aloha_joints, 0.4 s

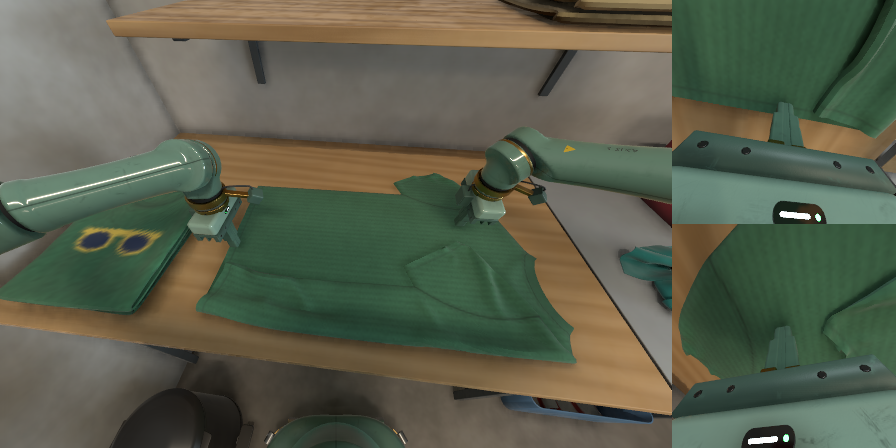R joints 110 53 -111 98 -119 80 -60, 570 -309 30, 16 -2 -99, -98 10 -16, 0. L joints 91 49 -85 106 114 -106 -6, 510 237 28, -1 0 -100, -99 10 1, 0. Torso joints 209. Base. Head 0 50. Camera 202 0 457, 64 0 -77, 0 -100 0
[1.587, 0.863, -1.488, 1.849, 1.990, -1.849, -0.106, 0.00, 1.927, 0.930, -1.940, 1.711, -2.077, 1.395, -1.055, 0.00, 0.209, 0.000, 0.000, 0.000, 0.000, 0.873]

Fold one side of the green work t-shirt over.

[1.649, 0.786, -1.471, 1.700, 2.064, -1.906, -0.153, 0.00, 1.954, 0.816, -1.919, 1.479, -1.960, 1.479, -1.241, 0.04, 0.209, 0.000, 0.000, 0.000, 0.000, 0.873]
